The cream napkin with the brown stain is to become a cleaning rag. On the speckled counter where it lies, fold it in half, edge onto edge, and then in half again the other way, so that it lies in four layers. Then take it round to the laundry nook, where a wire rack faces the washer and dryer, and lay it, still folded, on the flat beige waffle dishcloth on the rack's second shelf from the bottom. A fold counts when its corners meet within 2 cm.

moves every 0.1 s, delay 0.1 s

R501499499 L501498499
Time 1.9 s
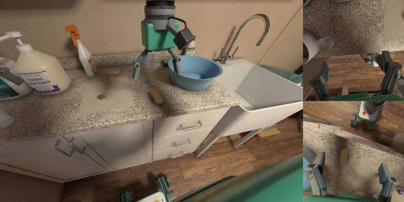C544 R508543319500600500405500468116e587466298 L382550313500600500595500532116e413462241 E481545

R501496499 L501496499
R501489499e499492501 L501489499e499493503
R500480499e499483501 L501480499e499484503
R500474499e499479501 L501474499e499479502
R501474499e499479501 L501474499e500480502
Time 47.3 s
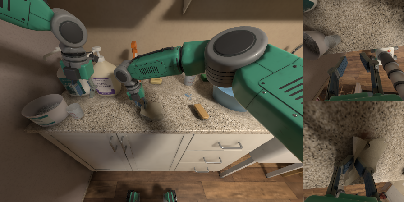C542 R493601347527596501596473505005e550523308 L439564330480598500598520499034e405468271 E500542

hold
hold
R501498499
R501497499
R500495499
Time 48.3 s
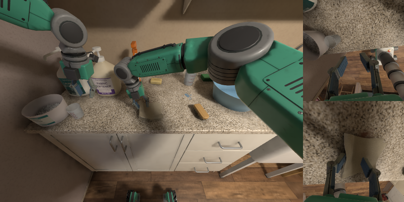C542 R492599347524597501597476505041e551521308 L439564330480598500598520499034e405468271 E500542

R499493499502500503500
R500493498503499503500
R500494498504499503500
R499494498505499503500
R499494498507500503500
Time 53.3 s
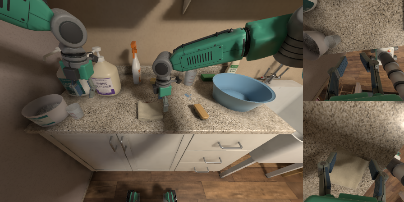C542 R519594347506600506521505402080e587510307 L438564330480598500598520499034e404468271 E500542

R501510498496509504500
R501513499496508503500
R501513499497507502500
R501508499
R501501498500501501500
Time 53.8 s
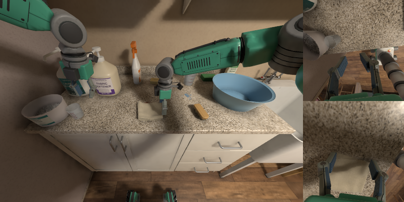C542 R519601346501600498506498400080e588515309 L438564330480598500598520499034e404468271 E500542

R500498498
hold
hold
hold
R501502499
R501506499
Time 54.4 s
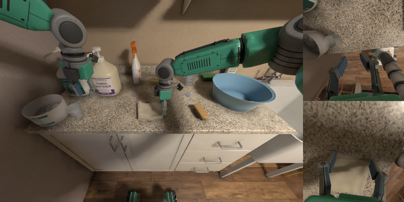C542 R519601346500600499505499400080e588515309 L438564330480598500598520499034e404468271 E500542

R501507499
R500507499
R500507499e499510503
R500506498
R501503499
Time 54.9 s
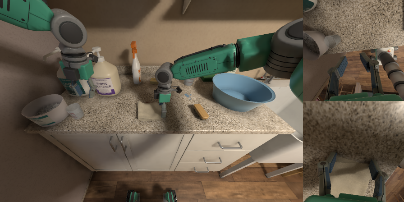C542 R519606346500600499505499400080e588518310 L438564330480598500598520499034e404469271 E500542

hold
hold
hold
R501502499500500500504
hold
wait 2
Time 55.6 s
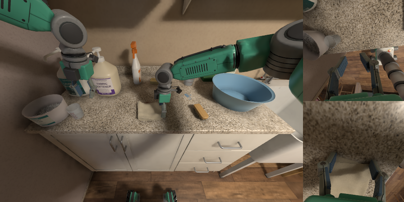C542 R519606347500600499505499400083e588519310 L438565330480598500598520499034e404469271 E500542

R501502498500500500505
hold
hold
hold
R501502499500500500504
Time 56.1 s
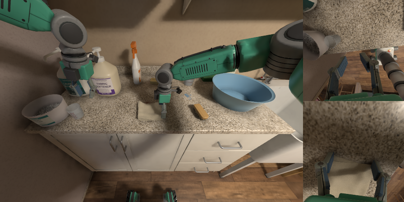C542 R519606347500600499505499400089e588519310 L438565330480598500598520499034e404469271 E500542

hold
R501502499500500500504
hold
hold
hold
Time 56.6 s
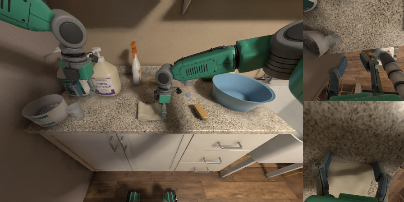C542 R519607347500600499505499400098e588519310 L438565330480598500598520499034e404469271 E500542

hold
R501502499
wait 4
R501502498499500499504
hold
hold
hold
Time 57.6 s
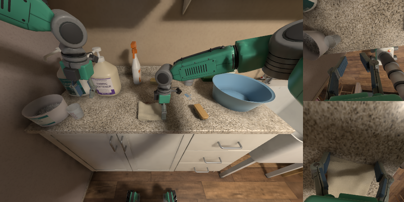C542 R519607347500600499505499400102e587519310 L438565330480598500598520499034e404469271 E500542

R501501499500500500505
R501502499
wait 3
R501501499
R501502499
hold
hold
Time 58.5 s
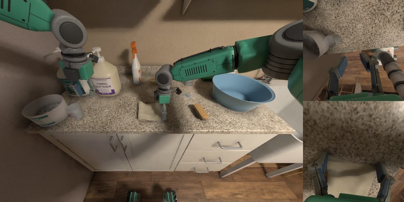C542 R519608347500600499505499400108e587519310 L438564330480598500598520499034e404469271 E500542

hold
R501499499
R501497499
R501494499
R501490498
R501486498500499500500
R501483499501497500500
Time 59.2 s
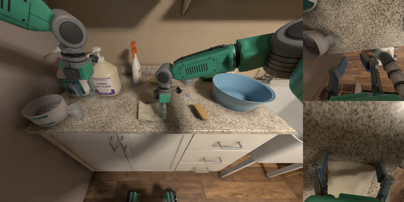C542 R519606346501600499505499400108e588518310 L438565330480598500598520499034e404469271 E500542

R501482500502496499500
R501483499502495498460
R499485499502494497460e497497499
R498488499503493497460e495498500
R497490499504491497500
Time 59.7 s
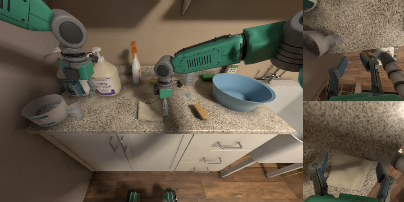C542 R519597346503600502513501401108e587513308 L438564330480598500598520499034e404469271 E500542

R495490499505490497500
R492491498505489496460
R491491497505488495482
R490491498506486495500
R489492498506485495500
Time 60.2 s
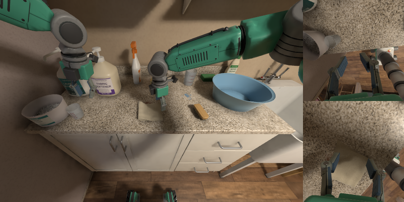C542 R515593346509599512533508406068e582508307 L438564330480598500598520499034e404469271 E500542

R489493498507485494500
R488493498507485494500e485497499
R488494498507485495500
R488495498506485495500
R489496497506485495500
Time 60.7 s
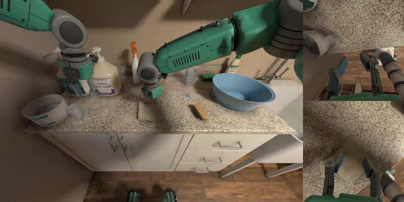C542 R508590346514595527559514420050e575504306 L438565330480598500598520499034e404469271 E500542

R489497498507486495500
R490498498507486495500
R490498498506487495500e489500499
R490498498506487495500
R490499498506486495500
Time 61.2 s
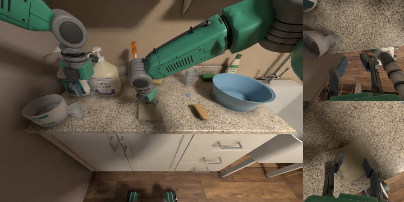C542 R502589345514590542579515441050e568501304 L438565330480598500598520499034e405469271 E500542

R490498498506486495500
R490498497506486496500
R490499498506486496500
R490499498506486495500e491502499
R490499498506486495500
